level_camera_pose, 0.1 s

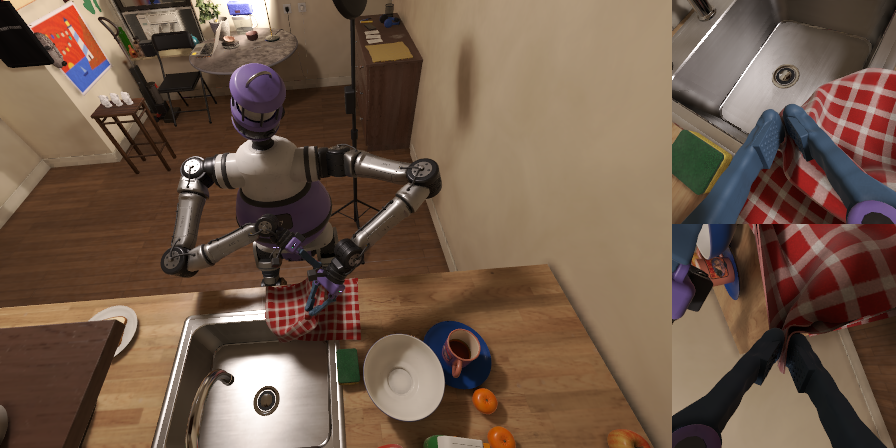R -119 871 534, 72 57 -40, -31 77 55, 2. L -127 869 377, -57 62 -53, -68 0 73, 2. Camera 1004, -5 78 63, 100 6 0
R470718383572557460469577555002 L468717344443562447432500573002

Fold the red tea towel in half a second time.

R475724384573556460468579553000 L473724344443562446432500573000
